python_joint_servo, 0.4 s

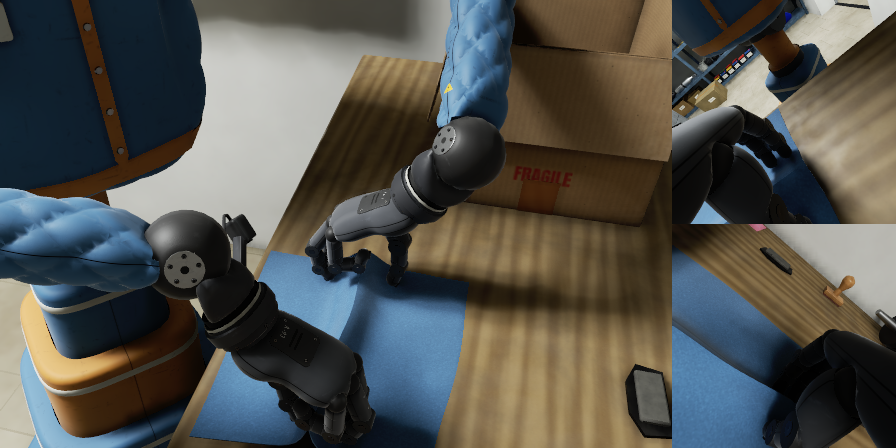R joints 69 0 -93 62 -131 43 -145, 546 112 17, 1 0 -100, 75 66 0, 26, tips 17 25 124, 25 68 125, 6 68 124, -13 40 67. L joints 80 48 -111 86 -56 68 68, 393 261 17, 0 -1 -100, 71 71 -1, 60, tips 16 -8 124, 27 -84 124, 6 -85 124, -13 -40 67. Torso joints 459. Camera 878 -73 560, -66 41 -63, 52 85 0
right.servo_j([1.197, -0.007, -1.630, 1.074, -2.282, 0.757, -2.536])
right.gripper.move(0.026)
right.move_thumb(0.017, 0.025, 0.124)
right.move_index(0.025, 0.068, 0.125)
right.move_middle(0.006, 0.068, 0.124)
right.move_ring(-0.013, 0.040, 0.067)
left.servo_j([1.399, 0.833, -1.932, 1.497, -0.984, 1.192, 1.187])
left.gripper.move(0.060)
left.move_thumb(0.016, -0.008, 0.124)
left.move_index(0.027, -0.084, 0.124)
left.move_middle(0.006, -0.085, 0.124)
left.move_ring(-0.013, -0.040, 0.067)
torso.move(0.459)

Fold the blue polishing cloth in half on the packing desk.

right.servo_j([1.194, -0.007, -1.632, 1.072, -2.287, 0.754, -2.535])
right.gripper.move(0.029)
right.move_thumb(0.017, 0.024, 0.124)
left.servo_j([1.395, 0.830, -1.936, 1.491, -0.989, 1.189, 1.187])
left.gripper.move(0.026)
left.move_thumb(0.018, -0.033, 0.120)
left.move_index(0.026, -0.070, 0.123)
left.move_middle(0.006, -0.073, 0.123)
left.move_ring(-0.013, -0.040, 0.064)
